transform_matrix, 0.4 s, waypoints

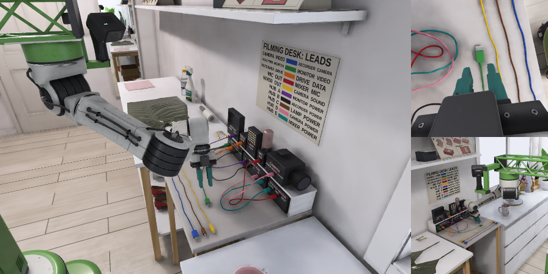R 732 -91 870, -4 -42 -91, -100 9 0, 27. Base. Camera 473 -799 1492, 30 82 -48, 94 -35 -1
matrix: -0.083 -0.996 -0.042 0.732 -0.903 0.093 -0.419 -0.091 0.421 0.003 -0.907 0.870; gripper: 0.027
base: 0.000 0.000 0.000

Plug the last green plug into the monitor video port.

matrix: -0.140 -0.988 -0.067 0.729 -0.895 0.155 -0.417 -0.116 0.423 0.001 -0.906 0.817
